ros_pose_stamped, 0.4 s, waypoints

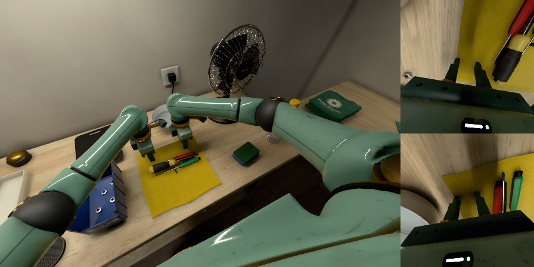R 510 -137 16, 0 0 -100, -100 0 0, 34. L 509 7 15, 0 0 -100, -100 0 0, 34. Base. Head -25 50. Camera 114 -33 555, 58 -27 -76, -42 -91 0
right_pose: {position: {x: 0.5099, y: -0.1373, z: 0.0160}, orientation: {x: -0.707, y: 0.708, z: 0.000, w: 0.002}}
right_gripper: {position: 0.0344}
left_pose: {position: {x: 0.5091, y: 0.0075, z: 0.0155}, orientation: {x: 0.708, y: -0.706, z: 0.000, w: 0.001}}
left_gripper: {position: 0.0344}
base: {forward: 0.0000, left: 0.0000, turn_left: 0.000}
head: {pan: -0.437, tilt: 0.871}

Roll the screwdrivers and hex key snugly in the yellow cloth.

right_pose: {position: {x: 0.5065, y: -0.1377, z: 0.0121}, orientation: {x: -0.706, y: 0.708, z: 0.000, w: 0.002}}
right_gripper: {position: 0.0245}
left_pose: {position: {x: 0.5054, y: 0.0077, z: 0.0122}, orientation: {x: 0.708, y: -0.706, z: -0.001, w: 0.001}}
left_gripper: {position: 0.0251}
base: {forward: 0.0000, left: -0.0001, turn_left: 0.000}
